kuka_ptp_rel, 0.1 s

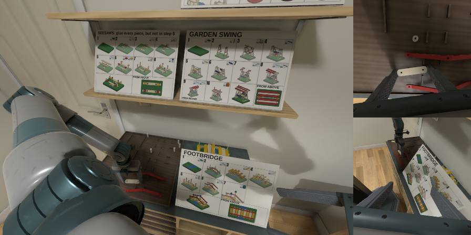R joints 53 44 -41 142 -87 78 -3, 393 -60 344, -1 71 -71, 100 1 0, 113. L joints 27 96 -85 131 -132 47 93, 225 499 19, 0 0 -100, 64 -77 0, 89. Torso joints 822. Base. Head 42 36. Camera 119 60 743, 60 54 -59, 67 -74 0

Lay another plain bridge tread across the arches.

L: PTP_REL {A1 0.52, A2 1.94, A3 1.22, A4 1.95, A5 1.40, A6 0.84, A7 -1.56}
L: GRIP(84.4)
